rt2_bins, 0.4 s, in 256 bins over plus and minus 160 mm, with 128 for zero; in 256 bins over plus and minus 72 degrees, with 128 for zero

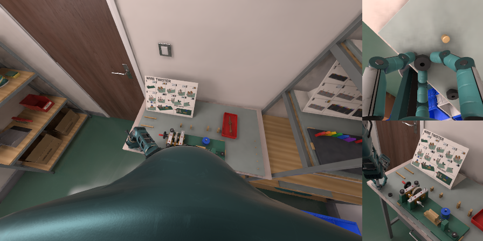R 359 340 29, 0 0 -100, 26 -96 0, 31, tips 0 -24 153, 21 12 153, -20 12 153. Base. Camera 96 5 919, 50 3 -87, 7 -100 0

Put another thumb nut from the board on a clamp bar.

0 128 128 128 128 128 128 241 128 146 120 108 116 115 148 116 115 128 128 128
